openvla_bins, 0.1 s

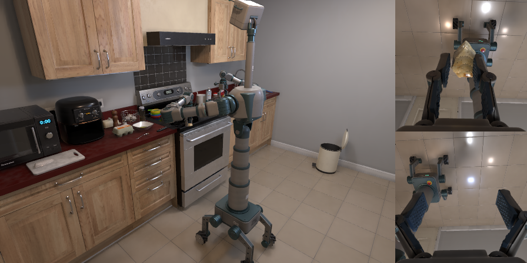R 236 -320 2183, 0 93 36, 68 -26 68, 96. L -70 -60 1824, 0 94 35, 68 -26 68, 32. Base. Camera 1649, 0 -93 -36

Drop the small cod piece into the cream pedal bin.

128 128 128 128 128 128 255 128 128 128 128 128 128 83 121 102 128
